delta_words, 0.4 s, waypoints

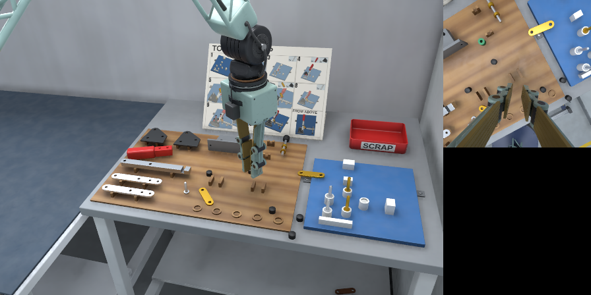R 42 643 871, 2 100 1, 59 -1 -80, 24. Base. Camera 744, -3 55 83, 100 6 0

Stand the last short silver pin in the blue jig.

R left 153 down 13 away 17 tipleft 1
